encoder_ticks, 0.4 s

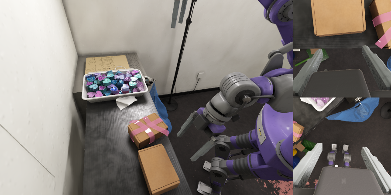R joints -19 41 52 -2 83 19, 550 8 386, 0 0 -100, 0 -100 0, 80. L joints 26 -4 128 -5 65 26, 316 381 127, 22 26 -94, 76 -65 0, 80. Torso joints 291. Camera 331 677 566, 33 -66 -68, -86 -50 6
1834,2513,2641,2020,2991,2263,80,2341,2007,3509,1987,2786,2346,80,291

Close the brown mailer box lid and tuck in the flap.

done
